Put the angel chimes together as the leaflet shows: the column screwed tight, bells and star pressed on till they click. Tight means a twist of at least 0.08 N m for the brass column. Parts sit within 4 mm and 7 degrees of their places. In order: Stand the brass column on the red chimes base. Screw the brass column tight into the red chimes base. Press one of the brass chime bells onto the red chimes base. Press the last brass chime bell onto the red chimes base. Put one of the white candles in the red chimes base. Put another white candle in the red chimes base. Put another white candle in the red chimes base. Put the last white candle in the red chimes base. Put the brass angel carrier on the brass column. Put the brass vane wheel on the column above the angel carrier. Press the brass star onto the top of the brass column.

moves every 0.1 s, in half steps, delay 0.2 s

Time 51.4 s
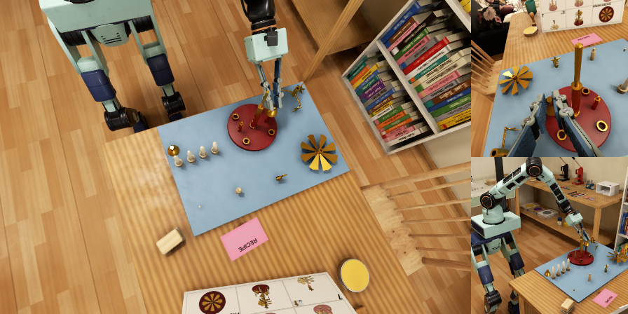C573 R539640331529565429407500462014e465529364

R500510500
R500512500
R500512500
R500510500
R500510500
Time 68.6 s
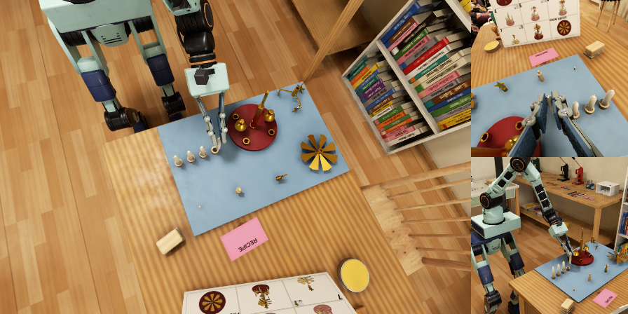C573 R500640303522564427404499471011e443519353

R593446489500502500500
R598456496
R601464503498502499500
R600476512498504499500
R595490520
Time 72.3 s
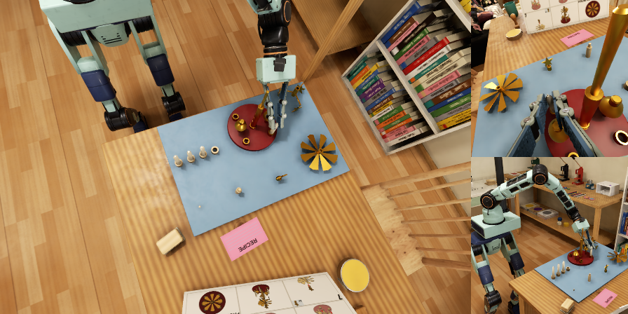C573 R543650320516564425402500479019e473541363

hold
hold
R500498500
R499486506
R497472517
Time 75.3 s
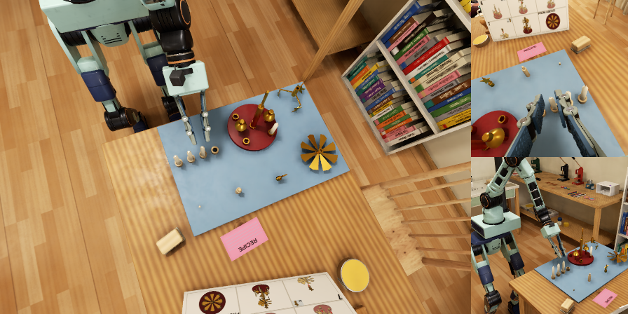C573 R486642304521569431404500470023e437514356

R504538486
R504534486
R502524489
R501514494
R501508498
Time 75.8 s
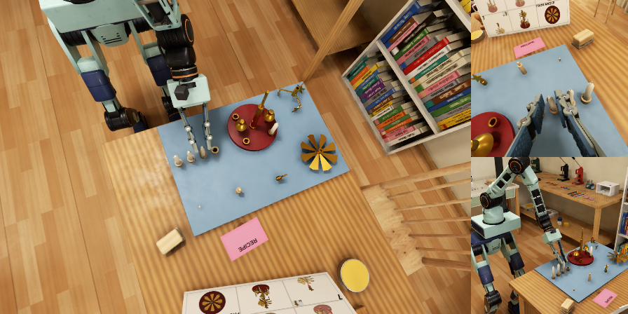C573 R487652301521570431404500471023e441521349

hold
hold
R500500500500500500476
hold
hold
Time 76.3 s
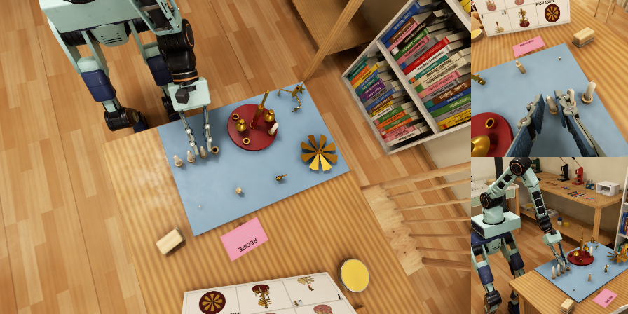C573 R487653300521570431404500471023e441523347

hold
hold
hold
hold
hold
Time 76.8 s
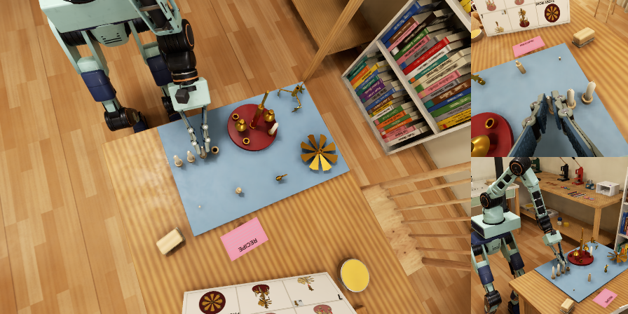C573 R487653300521570431404500471011e442523347

R500474500
R504454500500498500500
R516460505502494501500
R533478511500488500500
R557486518500482500500
R577484523500478500500
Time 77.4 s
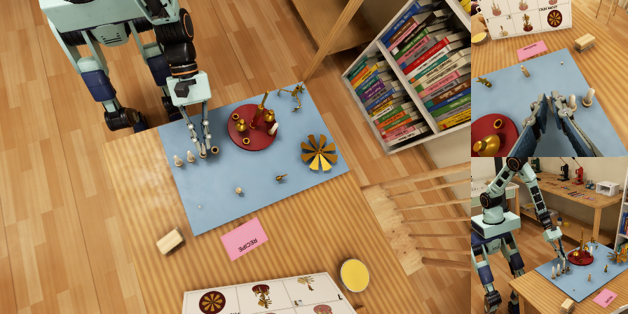C573 R488646301522570432405500468011e439517351

R584486528500476500500
R584490528501476498500
R579496524501478498500
R570502524500480500500
R552506518500484500500
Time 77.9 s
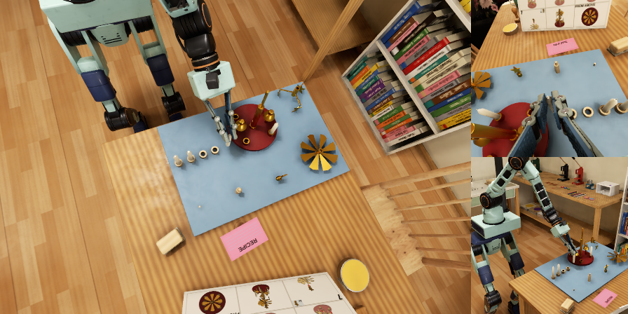C573 R508642307535570438413500450011e442517354

R535506512501488498500
R516504505
R503502502
R500500500500498500500
hold
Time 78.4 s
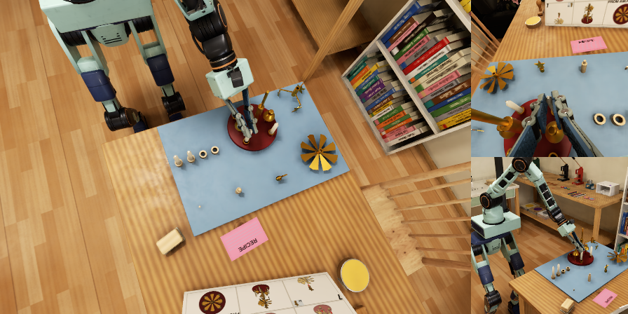C573 R521643311543570443420500440011e446520354

hold
hold
R500502500
R499506497
R499510497
R500510500
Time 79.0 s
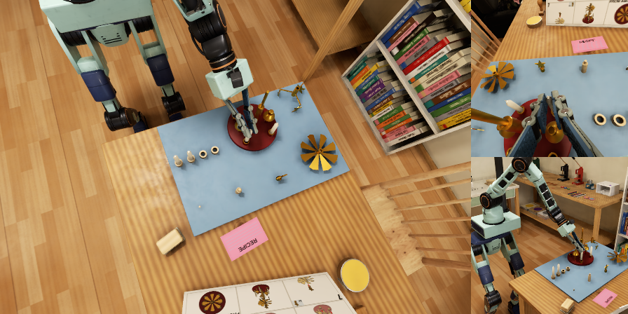C573 R521644311543570443421500439011e445520353

R500510500
R500512500
R500512500
R500512500
R500510500
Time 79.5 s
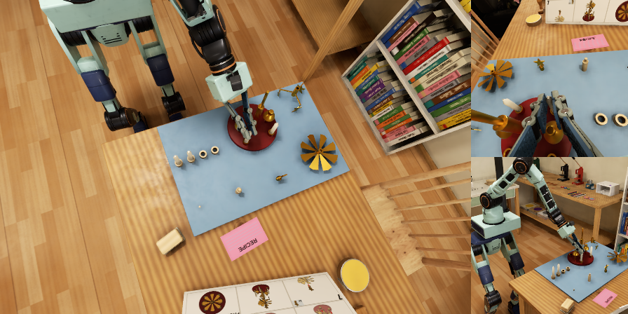C573 R521646311544570443421500439011e446522351

R500512500
hold
R500504500
hold
hold
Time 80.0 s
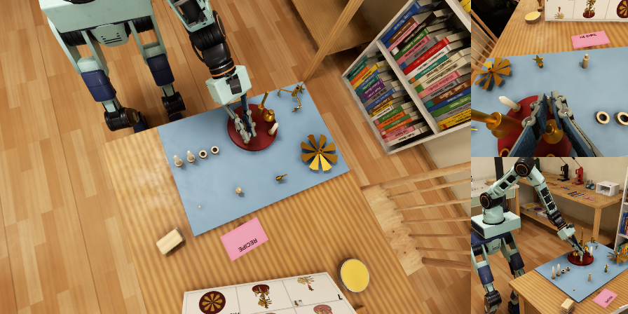C573 R521649311544570443421500439011e448525350

R500500500500500500514
R500500500500500500512
hold
hold
hold
hold
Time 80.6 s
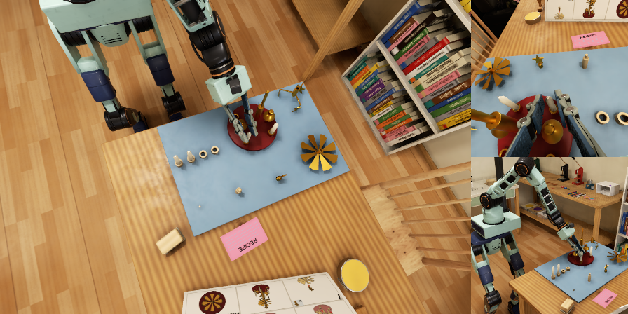C573 R521649311544570443421500439023e448525350

R495486504
R491470511500502500500
R486464512500506500500
R479468511500510500500
R455476501499514502500
R432482489499516502500
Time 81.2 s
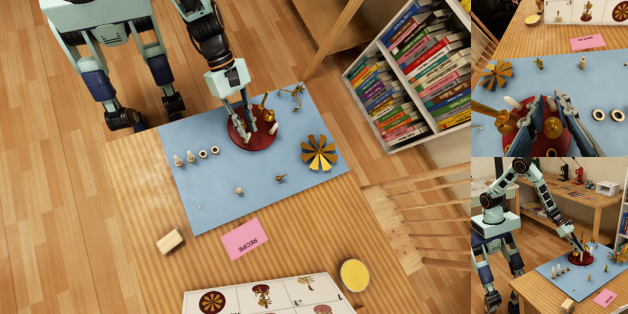C573 R519644312543570442419500441023e445520353

R415488479500518500500e470474515
R411492474500520500500e469476509
R410496471500520500500e468482502
R409502468500520500500
R415508470499518502500
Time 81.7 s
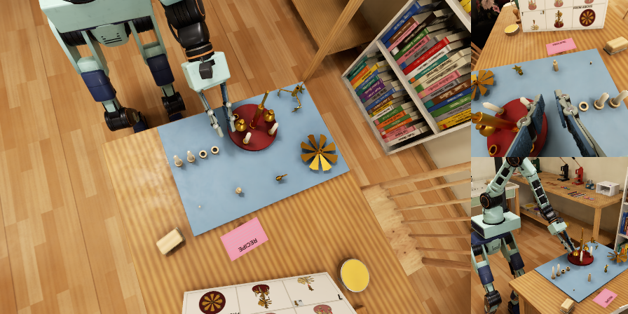C573 R500639310533570436411500454023e438513358

R424512470499516502500
R445512476500514500500
R462510482500510500500
R481506493
hold
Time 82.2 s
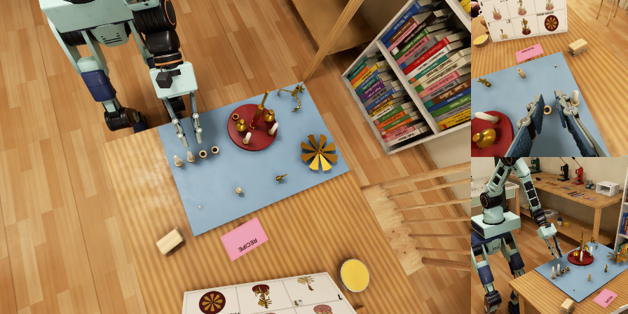C573 R479641302523569432405500468023e431512355

R500500500
hold
hold
R501506498
R500514496
R502526489
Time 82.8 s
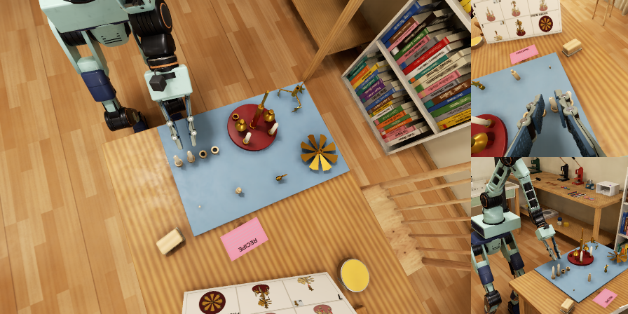C573 R476642301522570431405500470023e431512354

R504534486
R506534487
R505528489
R502522492
R501516494
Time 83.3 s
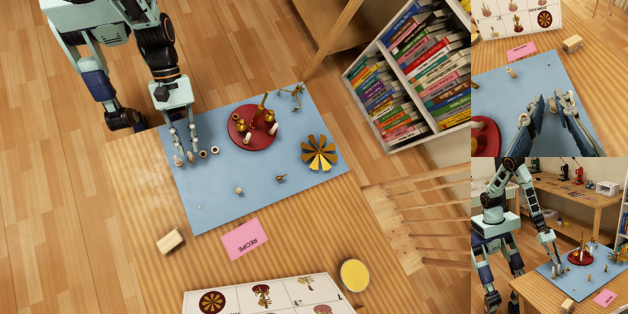C573 R477649298521570431405500470023e434518347

R499510497
R501504498
R500502500
hold
R500500500500500500476
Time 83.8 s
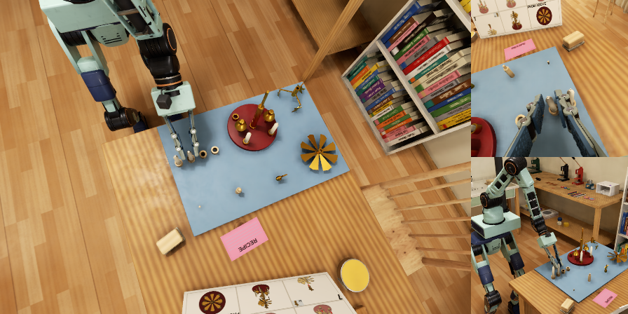C573 R478653296522569431405500470023e435522344

hold
R500500500
hold
hold
hold
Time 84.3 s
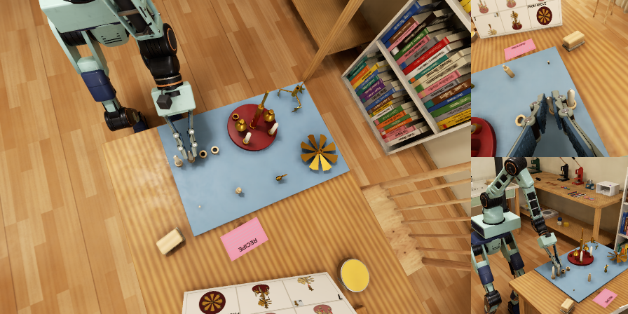C573 R478653296522570431405500470012e435522344

hold
hold
R500476500
R503454502
R513460517502496501500
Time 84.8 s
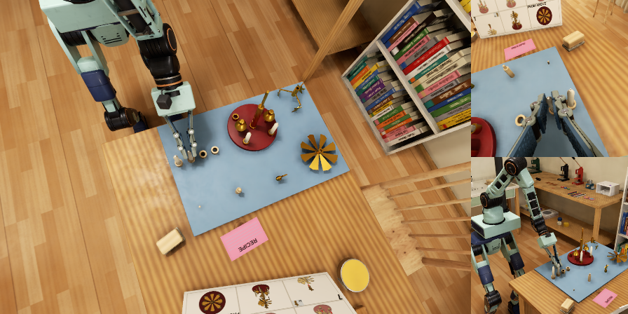C573 R478653296521570431405500470011e435522344

R529480534500490500500
R546488551500484500500
R558488566500482500500
R564486572500482500500
R564488572500482500500
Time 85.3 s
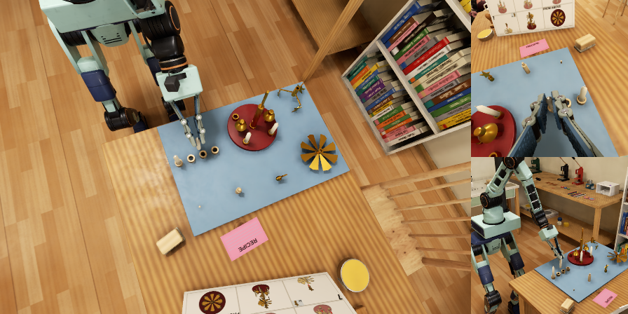C573 R485645305527570434408500461011e434515352

R565490570500482500500
R568490569500482500500
R572490567500480500500
R575492562501478498500
R577496554503480499500e528506519
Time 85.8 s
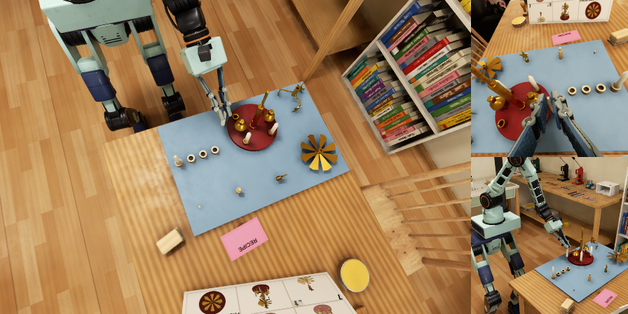C573 R504641325538570439416499446011e441514359

R582500550500480500500
R580506542500480500500
R574512529501480498500
R560514520501484498500
R538510514501490498500
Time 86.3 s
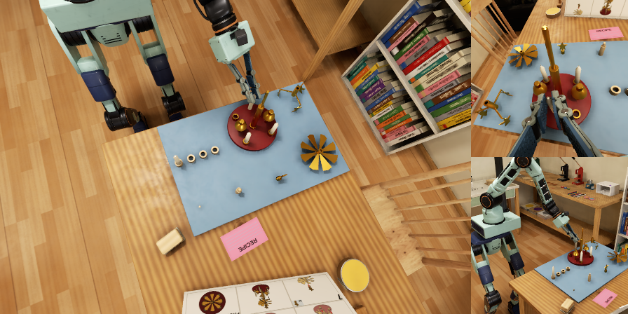C573 R526641338549570448427499431011e450516363

R517504506500494500500
R504502500
hold
hold
hold
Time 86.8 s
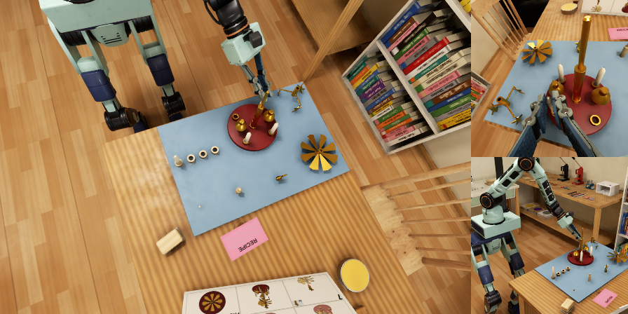C573 R533643341552570451432500426011e454520362

R501502498
R504506498
R503510499
R500510500
R500510500
R500512500
R500512500
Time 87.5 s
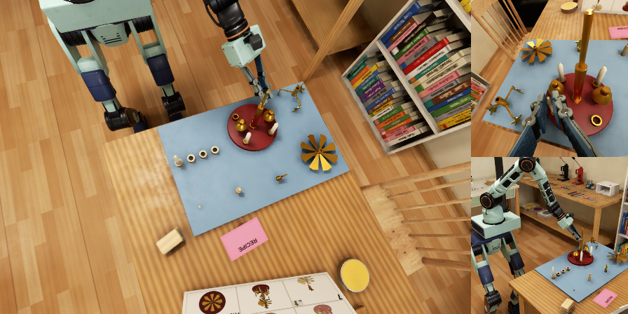C573 R534645340552570451432500426011e455521361

R500510500
R500512500
R500512500
R500510500
hold
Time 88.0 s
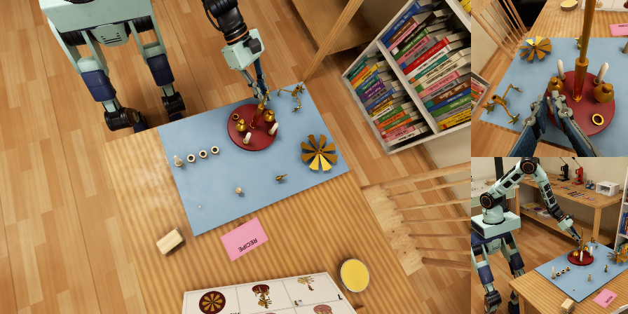C573 R534648340552570451432500427011e456524359

hold
R500502500500500500515
R500502500500500500512
hold
hold
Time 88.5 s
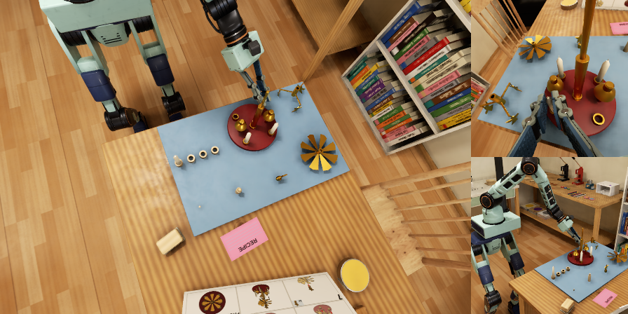C573 R534649340552570451432500426013e457525359

hold
hold
R494484506
R488468509
R481458512
R473456509
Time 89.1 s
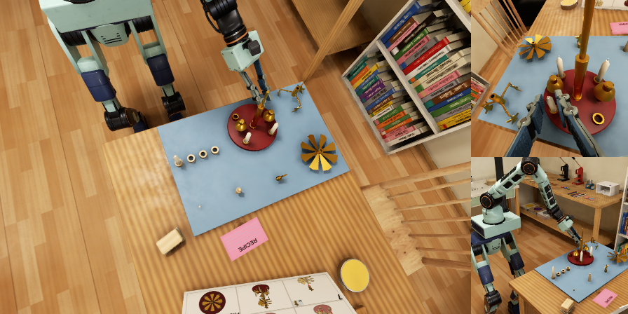C573 R533648341552570451432500426023e456524359

R461466488
R447478461
R438490437
R433492422
R430496418
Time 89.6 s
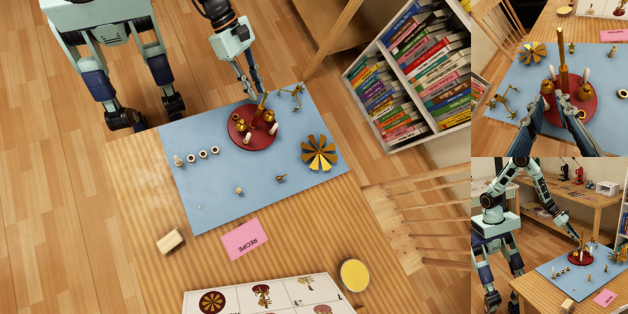C573 R524639339552570451432500426023e446514362

R431496421501500498500
R426496422
R424496425
R421498426
R419502432
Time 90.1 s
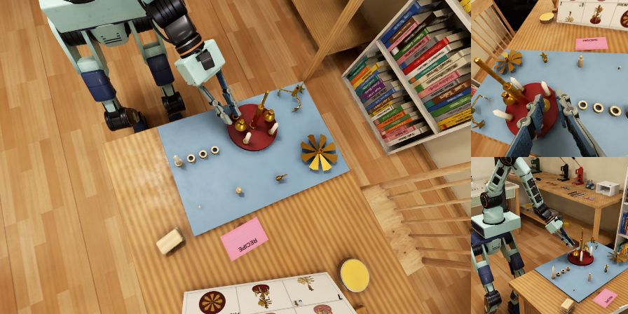C573 R504637317553570452432500426023e428511354

R411508439
R411510450e412512472
R412514460e414516476
R417518471e416520480
R434516481e424522482
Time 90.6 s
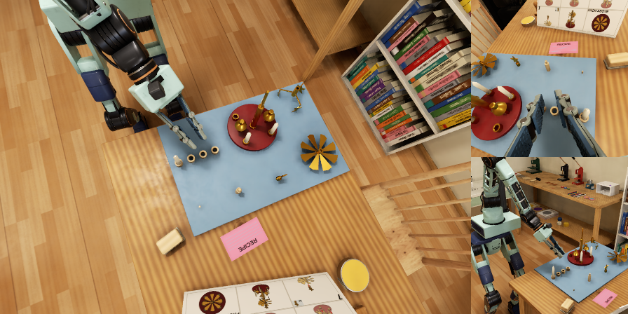C573 R480639300553570451432500426023e406512346

R457512490
R479506496
R494502499
hold
R500500500
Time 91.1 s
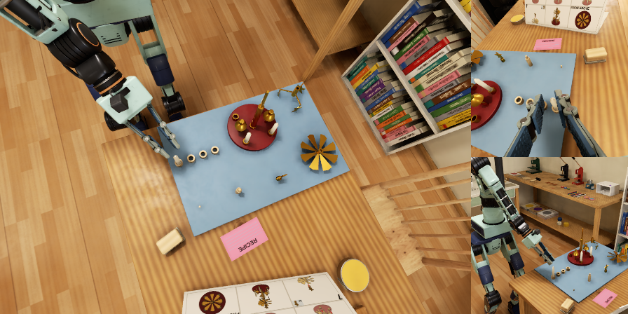C573 R465642295553570451432499426023e389516343

R500502500
R502514497
R502526492
R506536490
R510540492
R510534492
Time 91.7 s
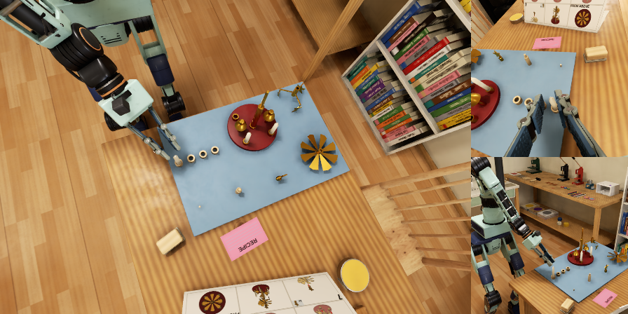C573 R465645294552570451432499426023e390519340

R506524494
R505514496
R502508497
hold
R500500500
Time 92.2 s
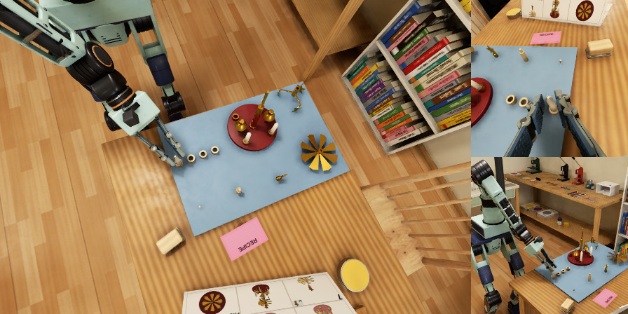C573 R467653292553570451432500426023e391526333

R501500503500500500476
hold
R500500500
hold
hold
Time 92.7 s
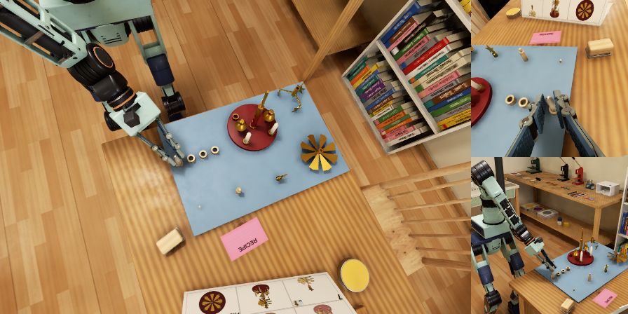C573 R467653292553570451432500426013e392527332

hold
hold
hold
R500476500
R504454500
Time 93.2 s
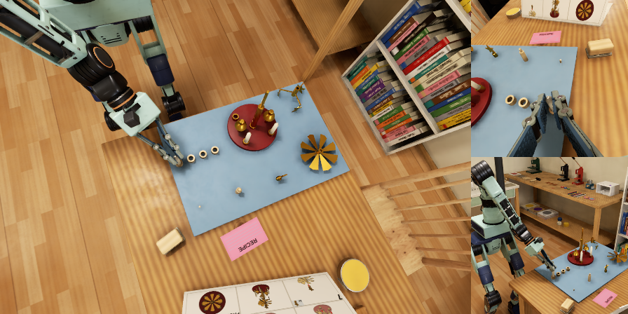C573 R467653292553570451432500426011e391527332

R519460507
R540478515
R563486527e565482512
R578488541
R583490553
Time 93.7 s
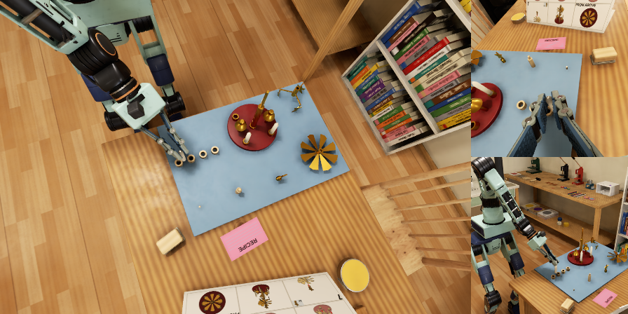C573 R473645294553570451432500426011e395520338

R579492559
R571494564
R569496572
R561498577e569494528
R555498578
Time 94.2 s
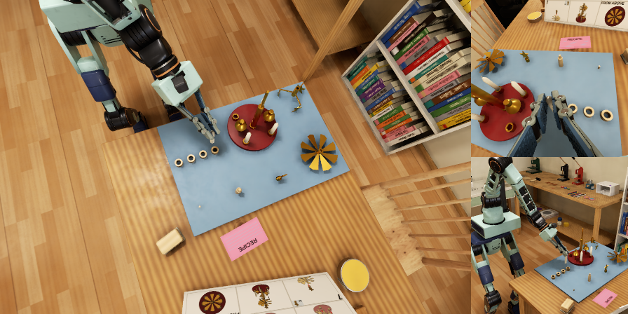C573 R495643310553570451432500427011e416517342

R552500576
R547502569
R536504548
R526504530
R512502512
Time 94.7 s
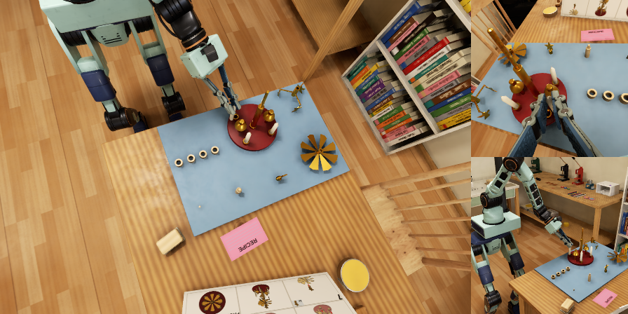C573 R509643330553569451432500426011e433517349

R503500502
hold
hold
hold
R501504498
R501506498
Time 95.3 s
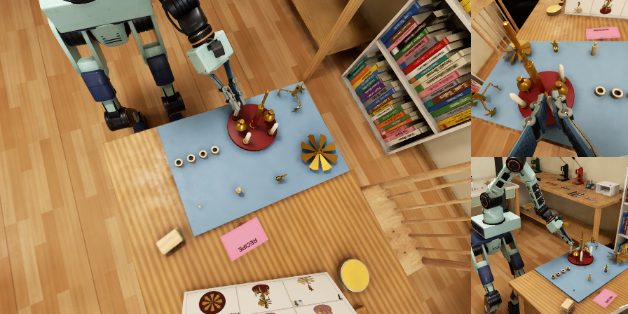C573 R512643332553570451432500426011e437518350

R501508498
R500510500
R500512500
R500512500
R500512500
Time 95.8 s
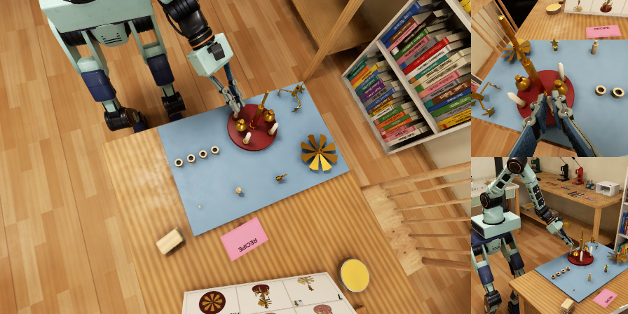C573 R512645332553570451432500426011e438520348

R500512500
R500512500
R500510500499500502500
R500510500
hold
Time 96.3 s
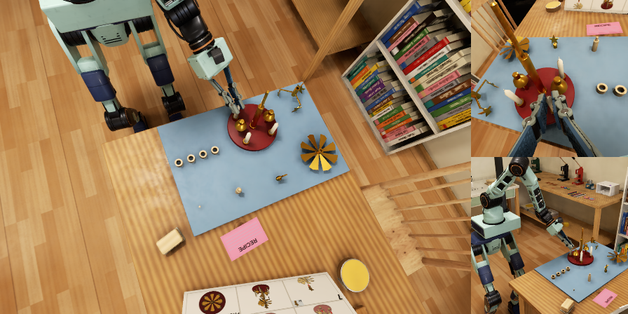C573 R512649332553570451432500426011e440523346

hold
R498500499500500500514
R500500500500500500513
hold
hold
